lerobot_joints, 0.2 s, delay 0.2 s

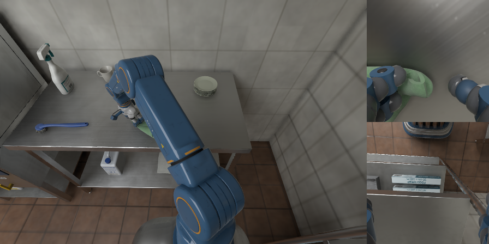R joints -42 35 -15 115 -14 42 -50, 379 11 1101, 0 0 -100, 0 100 0, 115, tips 0 -72 116, 15 70 117, -15 70 117. L joints 128 48 3 72 19 44 -173, -291 637 941, 4 7 -100, -82 57 1, 46, tips 0 33 116, 15 -31 118, -14 -40 114. Torso joints 304. Camera -21 75 1632, -1 62 -79, 100 1 0
{"right_j1.pos": -42.2, "right_j2.pos": 34.5, "right_j3.pos": -14.9, "right_j4.pos": 115.4, "right_j5.pos": -13.7, "right_j6.pos": 41.7, "right_j7.pos": -49.7, "right_grip.pos": 100, "right_thumb_x.pos": 0.0, "right_thumb_y.pos": -71.6, "right_thumb_z.pos": 115.8, "right_index_x.pos": 15.3, "right_index_y.pos": 70.4, "right_index_z.pos": 117.4, "right_middle_x.pos": -15.3, "right_middle_y.pos": 70.4, "right_middle_z.pos": 117.4, "left_j1.pos": 128.2, "left_j2.pos": 47.6, "left_j3.pos": 3.3, "left_j4.pos": 71.8, "left_j5.pos": 19.2, "left_j6.pos": 44.0, "left_j7.pos": -173.4, "left_grip.pos": 40, "left_thumb_x.pos": 0.0, "left_thumb_y.pos": 33.0, "left_thumb_z.pos": 115.9, "left_index_x.pos": 15.4, "left_index_y.pos": -31.3, "left_index_z.pos": 117.6, "left_middle_x.pos": -14.4, "left_middle_y.pos": -40.0, "left_middle_z.pos": 114.1, "t1.pos": 304.3}

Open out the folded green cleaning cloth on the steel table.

{"right_j1.pos": -42.2, "right_j2.pos": 34.5, "right_j3.pos": -14.9, "right_j4.pos": 115.4, "right_j5.pos": -13.7, "right_j6.pos": 41.7, "right_j7.pos": -49.7, "right_grip.pos": 100, "right_thumb_x.pos": 0.0, "right_thumb_y.pos": -71.6, "right_thumb_z.pos": 115.8, "right_index_x.pos": 15.3, "right_index_y.pos": 70.4, "right_index_z.pos": 117.4, "right_middle_x.pos": -15.3, "right_middle_y.pos": 70.4, "right_middle_z.pos": 117.4, "left_j1.pos": 128.4, "left_j2.pos": 45.9, "left_j3.pos": 3.2, "left_j4.pos": 72.2, "left_j5.pos": 19.0, "left_j6.pos": 45.2, "left_j7.pos": -173.1, "left_grip.pos": 37, "left_thumb_x.pos": 0.0, "left_thumb_y.pos": 33.7, "left_thumb_z.pos": 115.6, "left_index_x.pos": 15.3, "left_index_y.pos": -31.3, "left_index_z.pos": 117.2, "left_middle_x.pos": -15.4, "left_middle_y.pos": -32.6, "left_middle_z.pos": 117.6, "t1.pos": 304.3}
